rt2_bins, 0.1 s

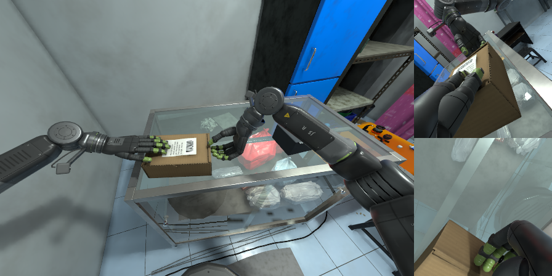R 509 46 78, -19 92 -35, 0 -35 -94, 14, tips 15 32 124, 21 61 125, 4 61 125, -12 62 121, -28 64 109. L 448 285 25, 11 -33 -94, -27 90 -35, 30, tips 55 -104 75, 27 -144 96, 4 -154 101, -18 -146 97, -40 -123 85. Base. Head 8 32. Camera 183 13 427, 72 12 -69, 14 -99 -3

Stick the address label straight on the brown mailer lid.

0 128 128 128 128 128 128 218 128 128 128 128 128 128 128 128 128 128 128 128 128 128 128 128 128 128 128 128 128 215 128 128 128 128 128 128 129 129 129 128 128 128 128 128 128 128 128 128 128 128
